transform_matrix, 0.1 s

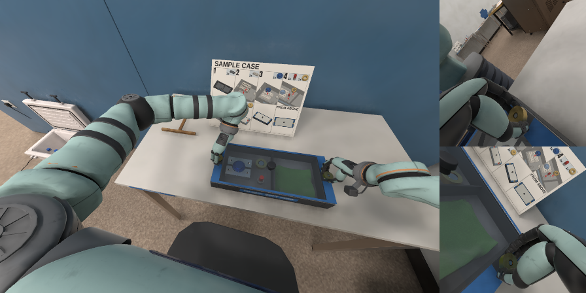R 418 -282 923, -1 0 -100, 95 30 -1, 22, tips 13 22 104, 18 56 105, 4 57 105. L 402 107 924, -1 1 -100, 97 -22 -1, 22, tips 13 -22 104, 18 -56 105, 3 -57 105. Base. Head 14 49. Camera 112 18 1402, 57 16 -80, 25 -97 -2
right matrix: -0.299 0.954 -0.006 0.418 0.954 0.299 -0.005 -0.282 -0.003 -0.007 -1.000 0.923; gripper: 0.022; thumb: 0.013 0.022 0.104; index: 0.018 0.056 0.105; middle: 0.004 0.057 0.105
left matrix: 0.224 0.975 -0.009 0.402 0.975 -0.224 0.011 0.107 0.009 -0.012 -1.000 0.924; gripper: 0.022; thumb: 0.013 -0.022 0.104; index: 0.018 -0.056 0.105; middle: 0.003 -0.057 0.105
base: 0.000 0.000 0.000
head: 0.249 0.849

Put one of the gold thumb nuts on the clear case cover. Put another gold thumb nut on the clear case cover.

right matrix: -0.146 0.989 -0.008 0.418 0.989 0.146 -0.003 -0.282 -0.002 -0.008 -1.000 0.923; gripper: 0.007; thumb: 0.017 0.042 0.098; index: 0.017 0.042 0.101; middle: 0.004 0.049 0.103
left matrix: 0.366 0.931 0.000 0.402 0.931 -0.366 0.015 0.106 0.014 -0.006 -1.000 0.922; gripper: 0.007; thumb: 0.011 -0.041 0.098; index: 0.017 -0.045 0.101; middle: 0.004 -0.050 0.103
